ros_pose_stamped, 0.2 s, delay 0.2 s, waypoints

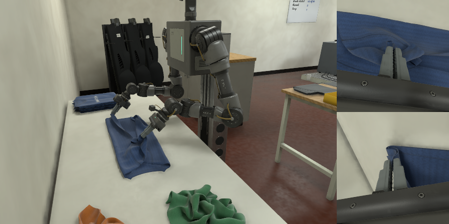R 499 -266 862, 67 0 -74, -74 0 -67, 5. L 403 219 902, 76 -5 -65, -6 -100 0, 3. Base. Camera 627 1281 1446, -30 -88 -36, -94 33 -2
right_pose: {position: {x: 0.4989, y: -0.2661, z: 0.8619}, orientation: {x: -0.660, y: 0.660, z: -0.254, w: 0.254}}
right_gripper: {position: 0.0047}
left_pose: {position: {x: 0.4032, y: 0.2186, z: 0.9023}, orientation: {x: 0.908, y: -0.026, z: 0.417, w: 0.015}}
left_gripper: {position: 0.0034}
base: {forward: 0.0000, left: 0.0000, turn_left: 0.000}

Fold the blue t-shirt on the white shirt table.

right_pose: {position: {x: 0.4989, y: -0.2661, z: 0.8619}, orientation: {x: -0.660, y: 0.660, z: -0.254, w: 0.255}}
right_gripper: {position: 0.0038}
left_pose: {position: {x: 0.4254, y: 0.2215, z: 0.9223}, orientation: {x: 0.909, y: -0.026, z: 0.416, w: 0.015}}
left_gripper: {position: 0.0054}
base: {forward: -0.0004, left: 0.0000, turn_left: 0.000}
